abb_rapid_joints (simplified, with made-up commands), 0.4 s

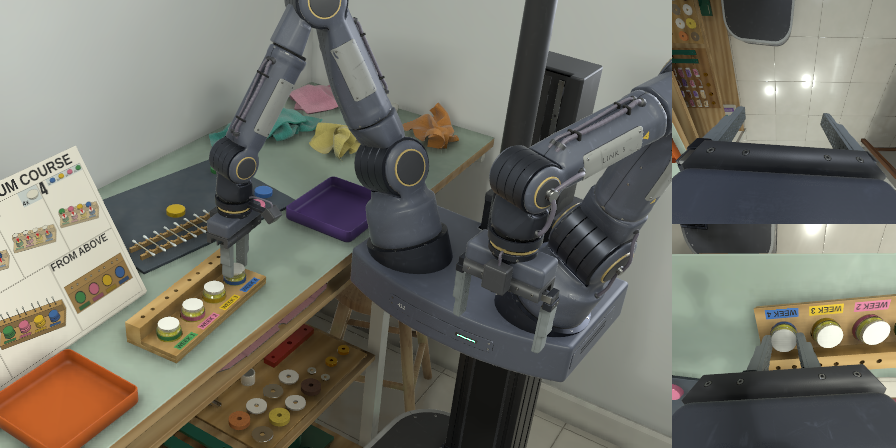R joints 18 14 -15 125 -25 34 69, 308 -374 52, 0 0 -100, 99 16 0, 35. L joints -13 8 1 100 -20 78 19, 396 204 264, 0 0 -100, 0 100 0, 110. Torso joints 505. Base. Camera 1292 570 977, -69 -50 -52, -61 79 5
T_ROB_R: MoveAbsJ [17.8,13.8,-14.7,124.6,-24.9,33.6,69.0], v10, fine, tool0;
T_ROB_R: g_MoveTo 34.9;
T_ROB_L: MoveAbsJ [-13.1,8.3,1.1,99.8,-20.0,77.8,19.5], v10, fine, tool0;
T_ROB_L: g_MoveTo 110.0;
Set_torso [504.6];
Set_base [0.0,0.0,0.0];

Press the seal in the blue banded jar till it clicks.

T_ROB_R: MoveAbsJ [17.8,13.8,-14.7,124.6,-24.8,33.7,69.0], v10, fine, tool0;
T_ROB_R: g_MoveTo 49.9;
